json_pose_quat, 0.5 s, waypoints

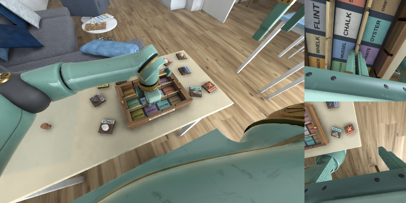R 335 -461 1085, 0 0 -100, 0 -100 0, 110. L 397 -105 834, 1 1 -100, -100 0 -1, 4. Base. Camera 185 -27 1227, 46 -20 -86, -40 -92 0
{"right": {"position": [0.335, -0.461, 1.085], "rotation": [0.001, 1.000, 0.000, 0.001], "gripper": 0.110}, "left": {"position": [0.397, -0.105, 0.834], "rotation": [0.006, -0.707, 0.708, -0.002], "gripper": 0.004}, "base": [0.000, 0.000, 0.000]}

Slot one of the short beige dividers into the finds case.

{"left": {"position": [0.396, -0.104, 0.831], "gripper": 0.022}}
